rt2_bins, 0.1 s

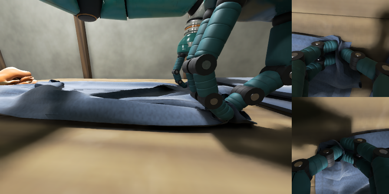R 295 -53 843, 0 10 -100, -10 99 10, 0, tips 0 -5 141, 12 8 144, -12 7 144. L 528 -64 837, 0 3 -100, 10 -99 -3, 4, tips 0 9 141, 12 -12 144, -12 -11 144. Base. Head 10 15. Camera 178 16 880, 95 17 -26, 17 -98 0

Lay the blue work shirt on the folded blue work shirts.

0 128 128 128 128 128 128 255 128 128 128 128 128 128 128 128 128 128 129 127 130 128 128 239 128 129 128 128 127 128 128 126 129 128 128 128 128 128
